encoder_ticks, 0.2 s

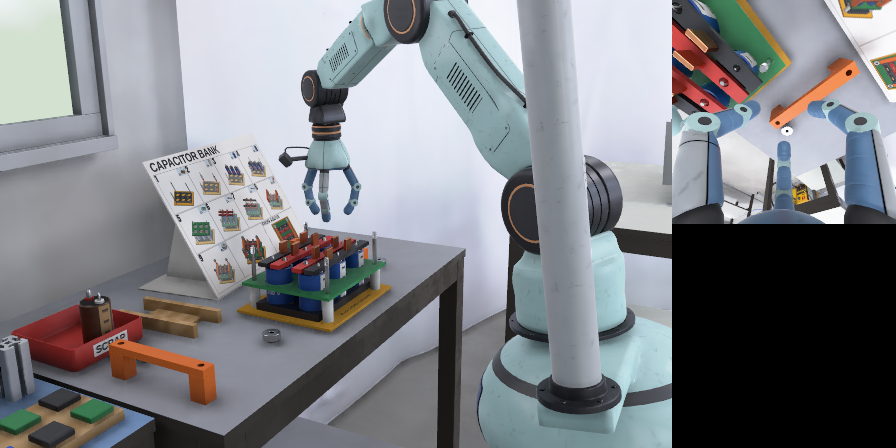R joints 28 32 80 4 61 41, 491 -270 141, -1 -1 -100, 33 -94 0, 61, tips 0 -39 147, 33 19 147, -33 19 147. Torso joints 270. Base. Camera -218 948 493, 48 -84 -26, -87 -49 -2
2369,2414,2959,2088,2742,2514,61,0,-39,147,33,19,147,-33,19,147,270,0,0,2048

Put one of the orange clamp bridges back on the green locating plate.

2395,2489,2863,2097,2760,2650,61,0,-39,147,34,19,147,-33,20,147,270,0,0,2048
